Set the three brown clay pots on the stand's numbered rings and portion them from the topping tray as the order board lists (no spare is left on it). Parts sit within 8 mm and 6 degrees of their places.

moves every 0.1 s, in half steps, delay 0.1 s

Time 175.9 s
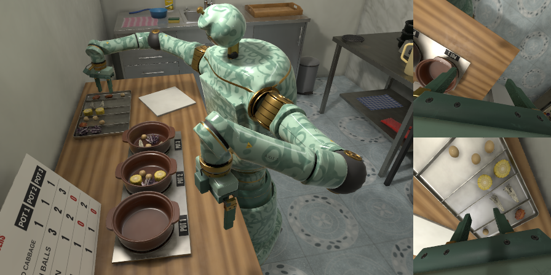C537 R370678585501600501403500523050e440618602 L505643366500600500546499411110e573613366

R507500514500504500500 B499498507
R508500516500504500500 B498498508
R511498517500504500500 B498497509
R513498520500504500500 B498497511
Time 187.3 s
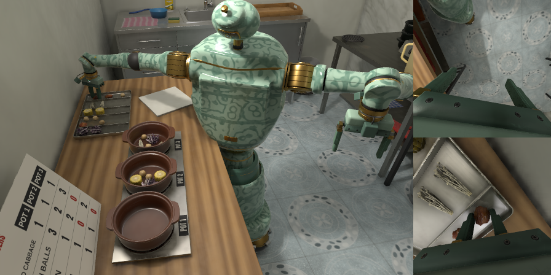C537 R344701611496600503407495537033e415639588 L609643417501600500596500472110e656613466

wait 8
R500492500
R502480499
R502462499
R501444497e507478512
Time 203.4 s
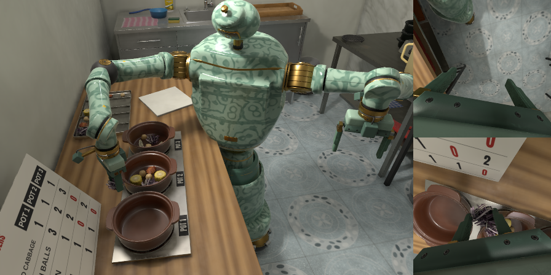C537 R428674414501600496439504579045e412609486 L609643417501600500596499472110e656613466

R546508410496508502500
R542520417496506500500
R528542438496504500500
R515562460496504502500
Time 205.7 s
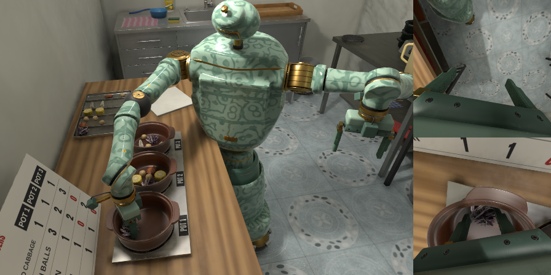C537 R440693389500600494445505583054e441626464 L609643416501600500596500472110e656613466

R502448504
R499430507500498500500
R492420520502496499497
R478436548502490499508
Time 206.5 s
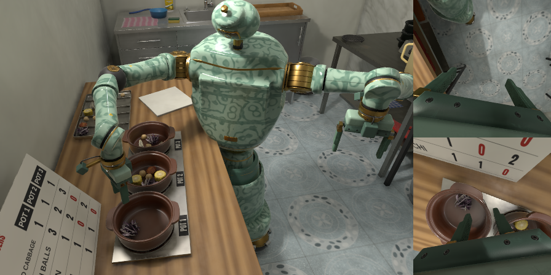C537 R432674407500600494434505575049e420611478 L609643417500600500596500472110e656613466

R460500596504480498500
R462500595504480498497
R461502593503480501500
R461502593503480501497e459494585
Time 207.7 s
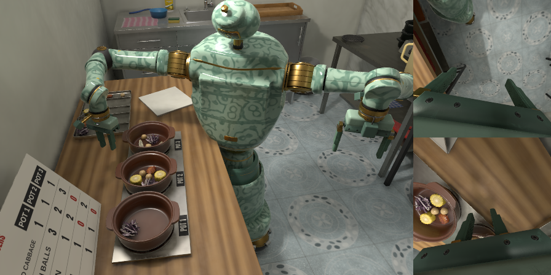C537 R405674468502600497408503539037e393616539 L609643417500600500596500472110e656613466

R457502595503480501500
R460500596503480501500
R460500596503480501500e530556583
R460500596503480501500e536546576
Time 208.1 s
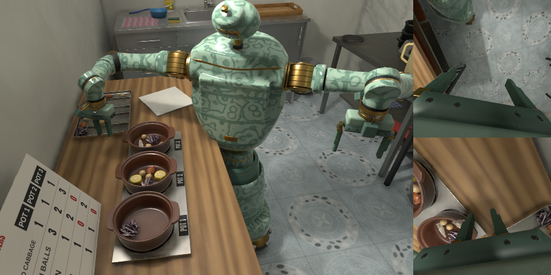C537 R396674489502600498403503525037e397628560 L609643417500600500596500472110e656613466

R458498597504480503500e538530573
R456498598504480503500e540514572
R458502597503480501500e542506566
R459502594503482501500e543500561
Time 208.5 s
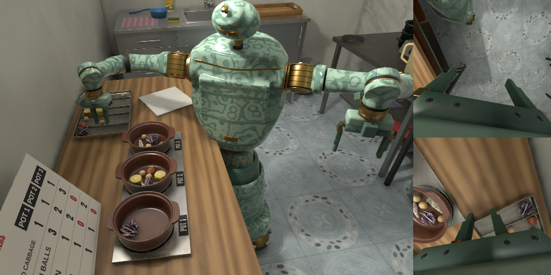C537 R388674510502600498400502510037e406636577 L609643417500600500596500472110e656614466

R457502595504482503500e540494554
R457506595504480503500e540490549
R457512590503480501500e538490543
R459526585503482501500e535494536
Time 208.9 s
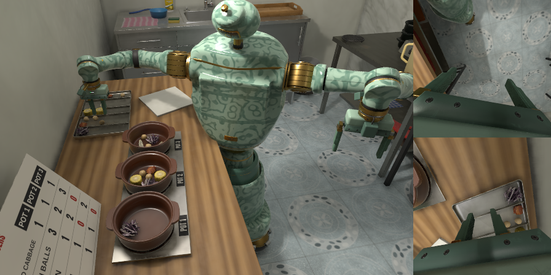C537 R378676533501600500400501493037e417635591 L609642417500600500596500472110e656613466

R463542580503484501500e534504530
R474560559501488502500e526518520
R485572535501492502500e519528510
R493568517e511518503
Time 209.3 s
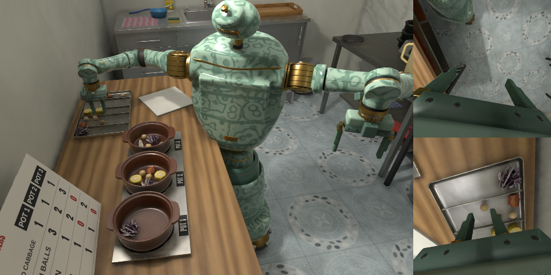C537 R372689546501600501401501483037e423638596 L609642417500600500596500472110e656613466

R497556506e505508502
R499540503
R500528500
R500522500
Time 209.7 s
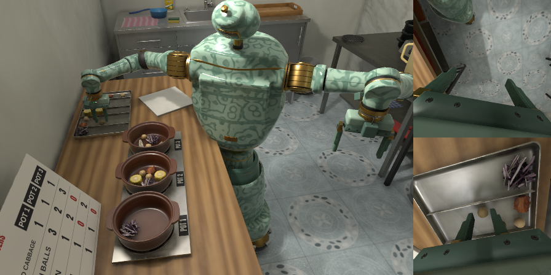C537 R371699546501600501401501483037e424640596 L609642417500600500596500472110e656613466

R498516501
R498510501
R500502500
hold
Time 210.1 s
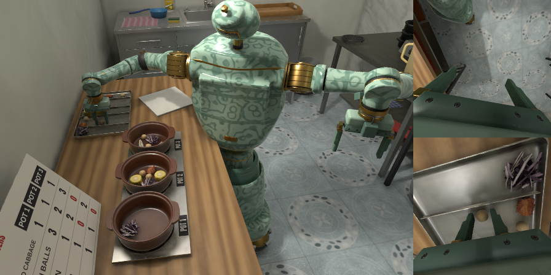C537 R371701546501600501401501483037e424641595 L609643417501600500596499472110e656613466

hold
R500500500500500500497
R500500500500500500496
hold
R500498500500500500497
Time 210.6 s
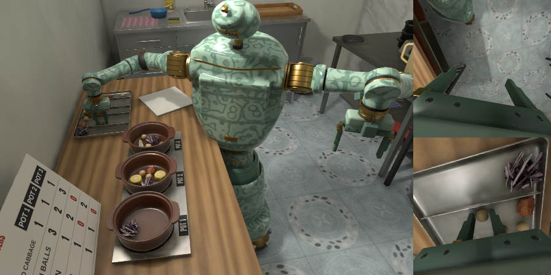C537 R371701546501600501401501483033e424641595 L609643417501600500596499472110e656613466

hold
R501500502500500500497
R501500502
R500500500500500500497
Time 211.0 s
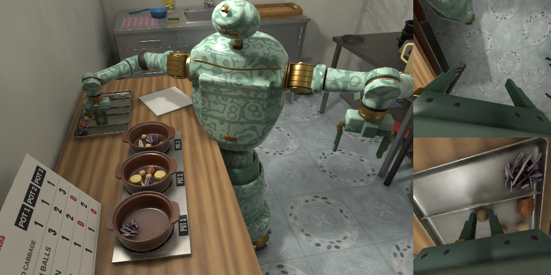C537 R371701546501600501401501483027e424641595 L609643417501600500596499472110e656613466

hold
R500498500500500500497
hold
hold
hold
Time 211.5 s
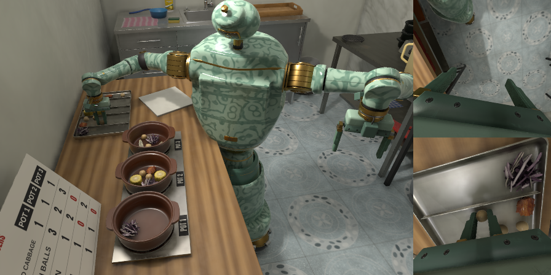C537 R371701546501600501401501483023e424641595 L609643417501600500596499472110e656613466

hold
R501492502
R503480501
R503462501e500488504
R502444499e497480504
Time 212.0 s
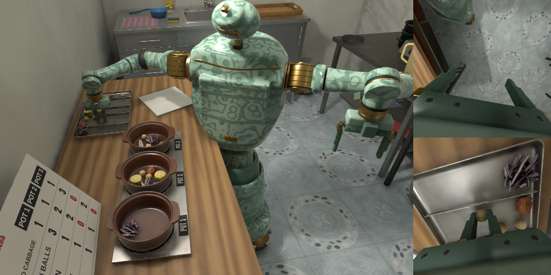C537 R371696546501600501401501483023e424639596 L609643417501600500596499472110e656613466

R505428493e495470503
R510418481e491464500
R523424458500498500500e481472490
R534438432498498501500
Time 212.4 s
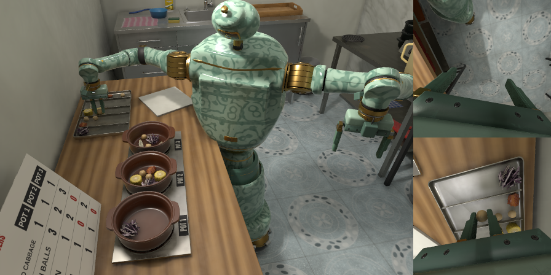C537 R374680541500600501401500483023e422633596 L609643416501600500596500472110e656614466

R539460420497498499500
R543480414497496499500
R546490410496496500500e462510459
R547496410e460512453
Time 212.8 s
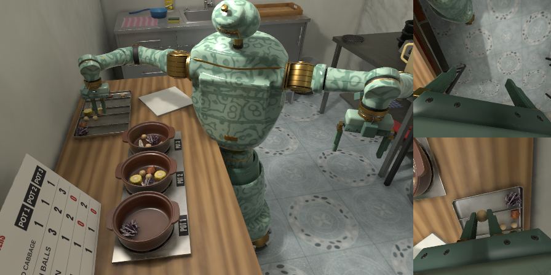C537 R383674523500600499402499481023e414632588 L609643416501600500596499472110e656613466

R547498410496498500500e457506444
R548498407496496500500e457500439
R546500408e458494436
R545502409496498500500e459486431
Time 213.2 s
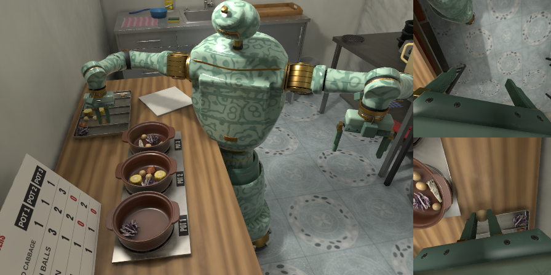C537 R394674502499600497402498479023e404632575 L609643417501600500596499472110e656614466

R546500410496496500500
R547498410496496500500
R546500408496498500500
R547502410496498500500
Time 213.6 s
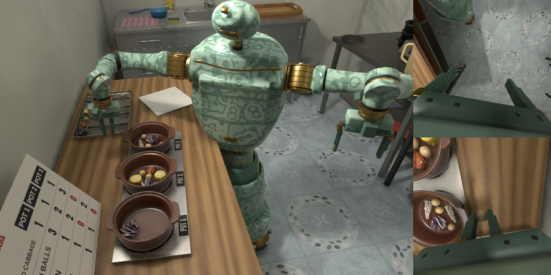C537 R402674485498600495403497477023e397627562 L609642417501600500596499472110e656614466

R547502410495496498500e484456409
R547502410495496498500e489456406
R546500410496498500500e497462404
R546500408496498500500e505470402
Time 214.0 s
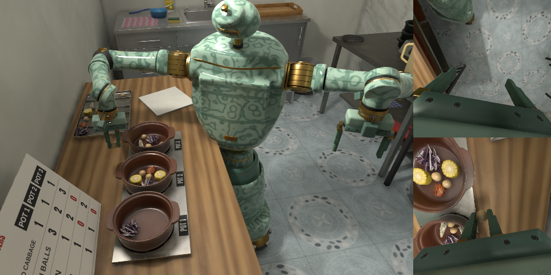C537 R413674465499600493403497475023e393618541 L609643417501600500596499472110e656613466

R548500407494496501500e512474403
R548498407
R546498408496498500500
R547500410495498498500
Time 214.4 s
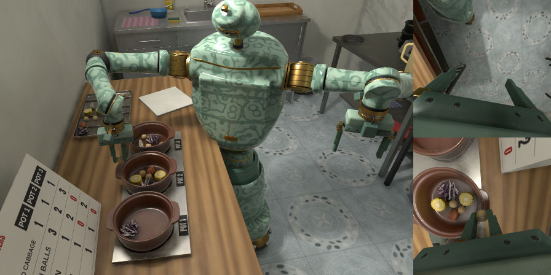C537 R423674444498600491404496473023e396612518 L609643417501600500596499472110e656613466

R546500408493496499500
R546498408
R546498408496498500500
R546498408494498501500
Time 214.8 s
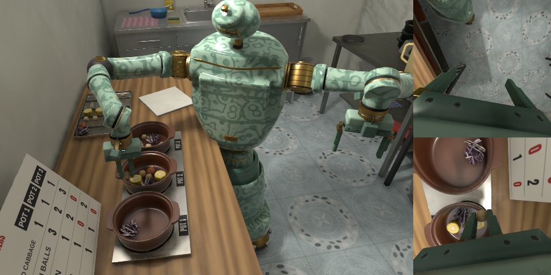C537 R435674421498599488404495471023e406611494 L609643417501600500596499472110e656613466

R546496408494496501500
R546496408
R546496408496498500500
R545500406494498501500
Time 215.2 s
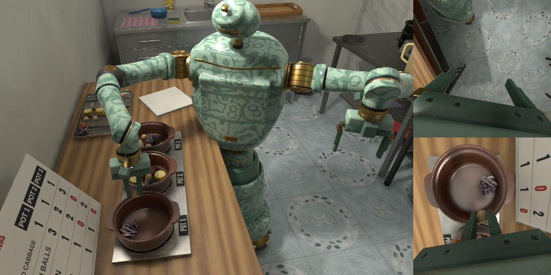C537 R445674401499599486405494469023e421612477 L609643417501600500596499472110e656613466

R545510406494496501500
R544520411
R533544433494498501500
R519564458
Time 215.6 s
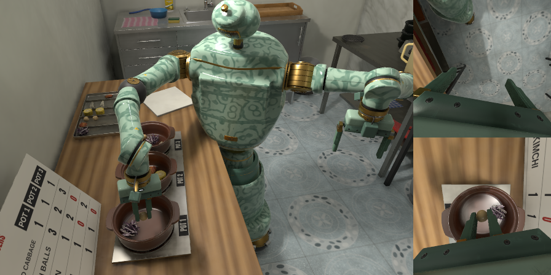C537 R455679383499599484406494467023e443619463 L610643416501600500596499472110e656613466

R505566479
R498556492
R496542497
R496530500
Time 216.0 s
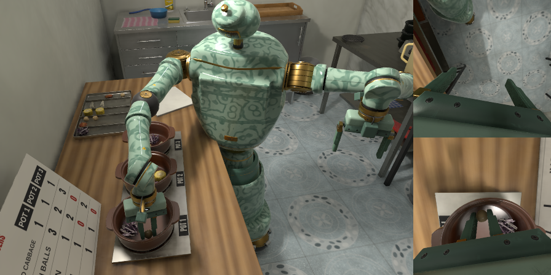C537 R456691380499599483406493467023e448626461 L609643417501600500596499472110e656613466

R498522501
R498516501
R498508501
hold
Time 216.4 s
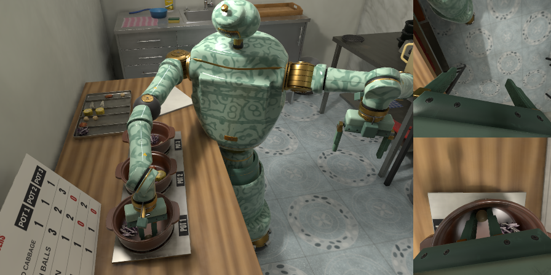C537 R455696380499598482406493467023e449629461 L609643417501600500596500472110e656613466

hold
hold
R500500500500500500510
hold
hold
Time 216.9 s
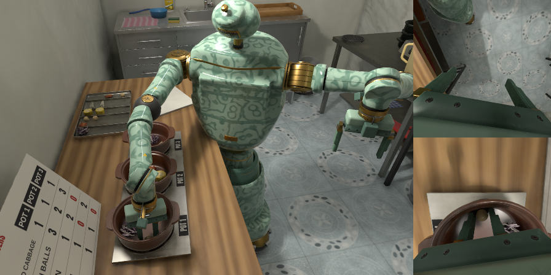C537 R455696380498598482406493467033e449629461 L609643417501600500596500472110e656613466

hold
hold
hold
R500488500
